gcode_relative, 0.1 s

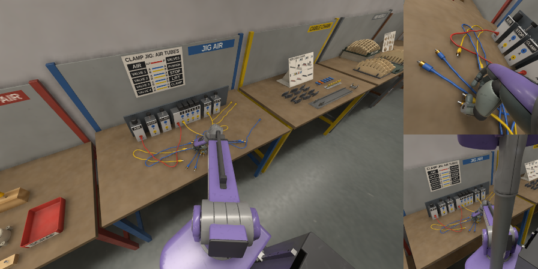R 471 -263 21, -12 0 -99, 82 57 -9, 6, tips 18 29 104, 18 65 104, 7 36 86, -9 31 78, -19 32 70. Base. Camera 16 117 838, 51 -45 -73, -66 -75 0

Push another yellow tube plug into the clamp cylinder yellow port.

G91 G1 X-1.6 Y3.3 Z-6.7 A0.0 B0.0 C0.0 S6.6
